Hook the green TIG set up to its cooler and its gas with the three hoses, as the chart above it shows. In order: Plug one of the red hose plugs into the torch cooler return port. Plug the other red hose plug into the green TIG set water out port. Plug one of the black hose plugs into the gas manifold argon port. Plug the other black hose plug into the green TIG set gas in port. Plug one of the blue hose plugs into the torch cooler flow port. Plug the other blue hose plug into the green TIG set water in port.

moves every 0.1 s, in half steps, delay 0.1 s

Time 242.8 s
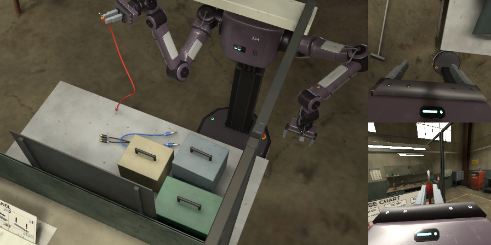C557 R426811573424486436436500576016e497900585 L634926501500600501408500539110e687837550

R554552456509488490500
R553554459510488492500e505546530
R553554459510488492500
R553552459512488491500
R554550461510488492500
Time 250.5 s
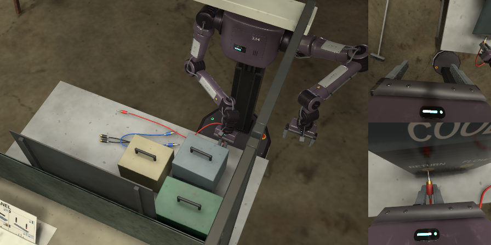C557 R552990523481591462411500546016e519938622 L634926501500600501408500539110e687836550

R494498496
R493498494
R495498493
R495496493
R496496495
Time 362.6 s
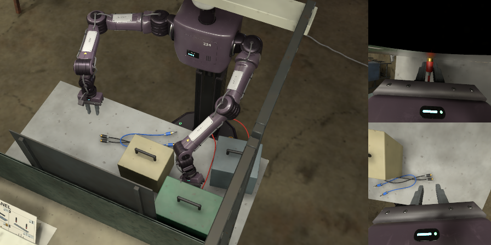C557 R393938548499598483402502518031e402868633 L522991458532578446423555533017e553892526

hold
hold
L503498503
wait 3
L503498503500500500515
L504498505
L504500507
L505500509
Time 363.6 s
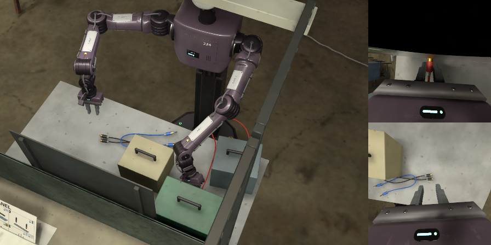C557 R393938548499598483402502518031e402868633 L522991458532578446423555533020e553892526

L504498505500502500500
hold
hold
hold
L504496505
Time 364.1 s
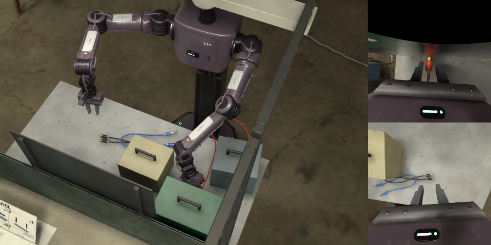C557 R393938548499598483402502518031e402868633 L522991458532578446423555534032e554892526

L499482517
L494466532
L491448541501500502500
L493434547504498505500
L497424547506498511500
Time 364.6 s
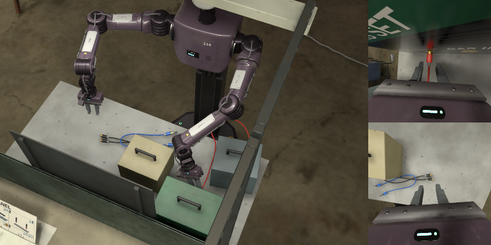C557 R393938548499598483402502518031e402868633 L520981467530579446422553534032e559884521

L500422544509498514500e547446476
L503420539511500515500
L501418535512500517500e542432486
L503420535510498518500e533414491
L506420536512498517500e535412497
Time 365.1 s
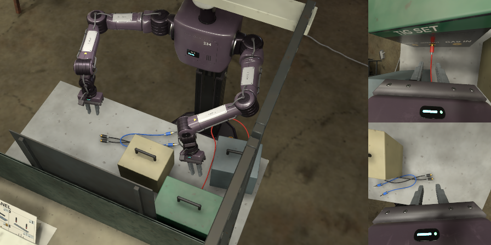C557 R393938548499598483402502518031e402867633 L519959477518587453415537538032e573865516

L514420535516504516500
L520416527516512516500e572432505
L537420523518518515500e587432515
L551420521518520515500
L558426516518520515500
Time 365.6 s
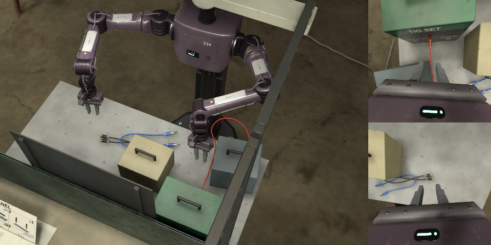C557 R393939548499598483402502518031e402868633 L526937485500594466417519552032e596848519

L561432511518520515500
L565446510518520515500
L569458510517520513500
L575472510513520506500e576506542
L577482510506520500500
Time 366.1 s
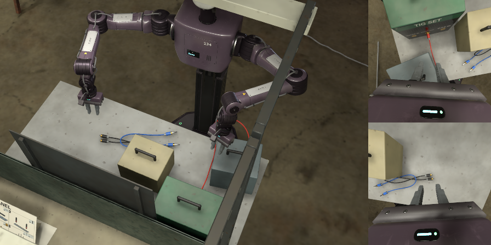C557 R393938548499598483402502518031e402868633 L544924488484597481427501568032e624848531

L580490511504520499500
L585496513503520497500
L593498513503520497500
L592498511503518497500
L577498508503514497500
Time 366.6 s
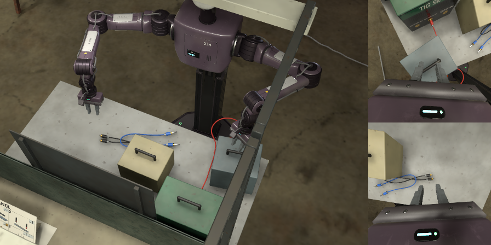C557 R394938548499598483402502518031e402868633 L568923491482598488441500581032e640855544

L553498507501510497500
L527498506
hold
hold
hold
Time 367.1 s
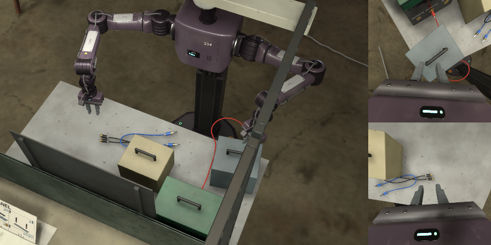C557 R393938548499598483402502518031e402868633 L575923491483598489445500584032e643857547

hold
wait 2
R503502497498500501500
R507508489496498499500
R513514481494498500500
R516520473489498499500
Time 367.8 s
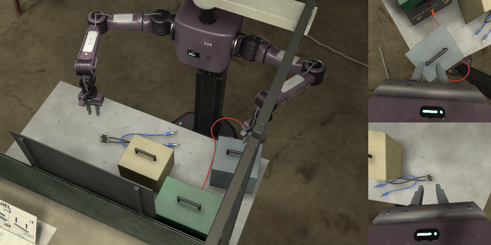C557 R394940546499598481402502517031e402868632 L575923491483598489445500583032e643857547

R522524465487498498500
R529530461485498499500
R535532454480496498500e501526491
R540536449478498497500 Le494492496
R547536446477498495500e503530490
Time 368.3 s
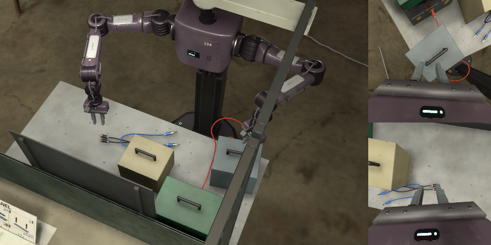C557 R402948534501594467401506515031e402873631 L575923491483598489445500583032e643857547

R553534444474500492500
R560536446471502491500
R562530447469504489500e507538502
R566526452466508486500
R566522457467512484500e509542508
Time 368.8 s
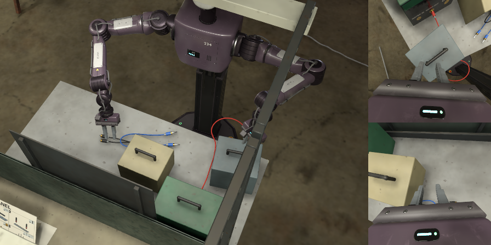C557 R417958519508583444403518514031e404882631 L575923491483598489445500583032e643856547

R564514464466514482500
R557508470466518480500e513546513
R549500475466522482500
R531490475468530486500e519552513
R496474463468542494500e527566506
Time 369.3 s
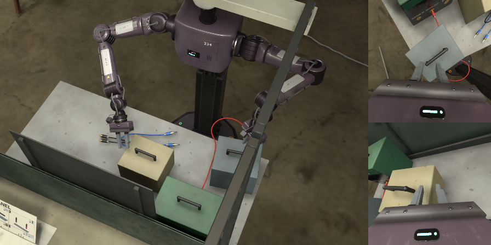C557 R433961510508561421411539521031e407894635 L575923491483598489445500583032e643857547

R457466460477552506500e534574495
R426468470489558510500e538574487
R415480493501560508500e542570488
R414494521510562505500e547566490
R417510547516560499500e549562494
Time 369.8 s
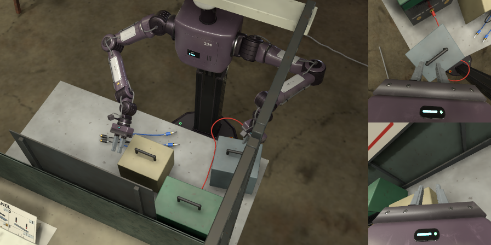C557 R417954503464550421429540558031e418912633 L575923491483598489445500583032e643857547

R426526567523558492500e549558496
R438538584527556487500e550552498
R454546594528552484500e551546500 L501498502
R470552597530546481500
R482552597528542478500
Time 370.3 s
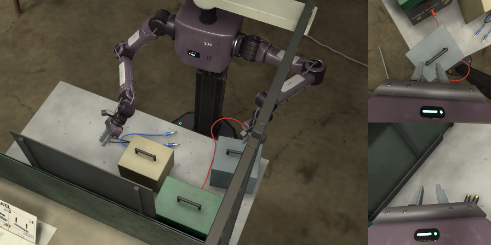C557 R400964524439570462473527592031e431926635 L575923491483598489445500583032e643857547

R494548593528536476500
R502544588526530476500
R509536577521526480500
R511530564518522483500
R510522549514516487500
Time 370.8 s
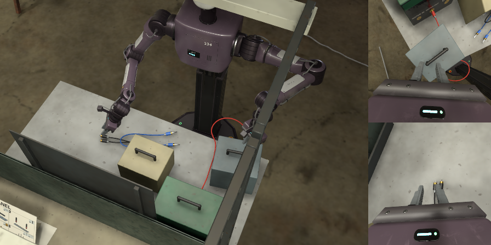C557 R400976547449586497506507600031e441932638 L575923491483598489445500583032e643857547

R509516533509510489500
R504506518504506494500
R503502508
hold
hold
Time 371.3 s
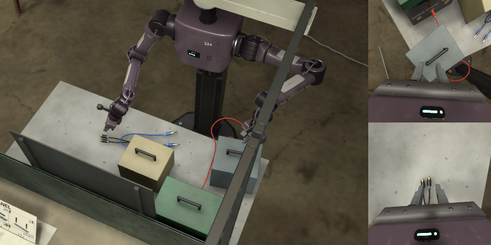C557 R402979553455589506513500599031e443933639 L575923491483598489445500583032e643857547

R499498503
hold
hold
R497500503
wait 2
R501500502500500500503
R499514503501502502500
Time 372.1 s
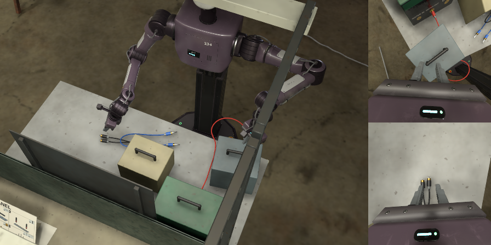C557 R401979553455589506513500599031e443933639 L575923491483598489445500583032e643857547

R498530501501506504496
R495542498502510506500
R490550497501510508491
R486556503501508508500
R483554506
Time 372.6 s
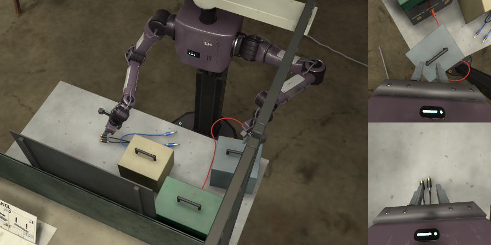C557 R400990552451587510520499598025e440932635 L575923491483598489445500583032e643857547

R485542507500502500500
R488528508
R494514506
R499504504
hold
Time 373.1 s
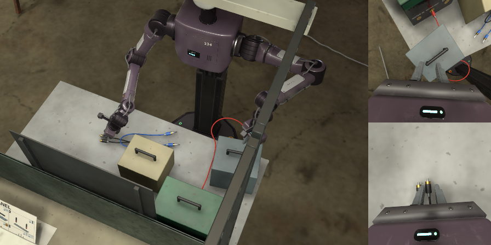C557 R397999553451586512522499598025e442933634 L575923491483598489445500583032e643857547

hold
hold
R501504502
R499508504
R501508504e508504491
R501508502
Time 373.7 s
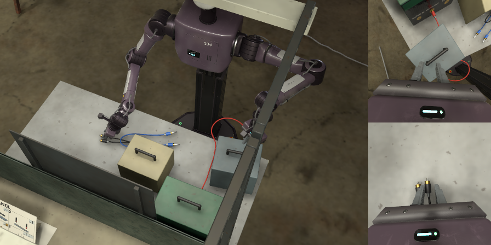C557 R397999554451586512521499598025e443933633 L575923491483598489445500583032e643857547

R503508501
R501508504
R501506504
R501504502
R499504503
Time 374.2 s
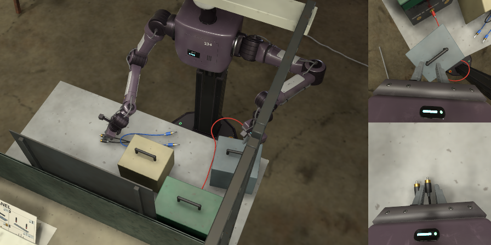C557 R397999554451586512521499598025e443934633 L575923491483598489445500583032e643857547

R499504503
R499504503
hold
R499502503
R499504503
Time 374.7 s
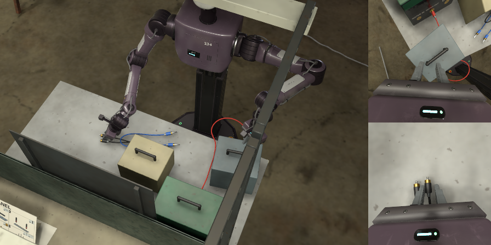C557 R397999554451586512521499598025e444934633 L575923491483598489445500583032e643857547

R501504502
R500502500
R501500502
hold
hold
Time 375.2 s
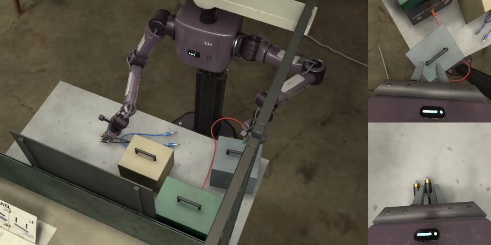C557 R397999554451586511521499598025e444934632 L575923491483598489445500583032e643857547

hold
hold
hold
R499498503500500500475
hold
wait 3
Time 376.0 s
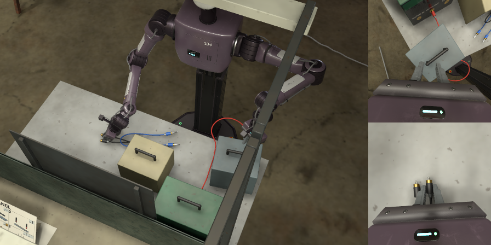C557 R397999554450586512521499598017e444934632 L575923491483598489445500583032e643857547

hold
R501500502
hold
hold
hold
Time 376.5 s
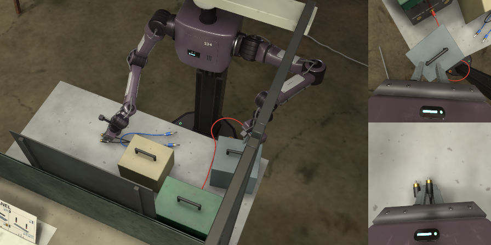C557 R397999554450586512521499598016e444934632 L575923491483598489445500583032e643857547

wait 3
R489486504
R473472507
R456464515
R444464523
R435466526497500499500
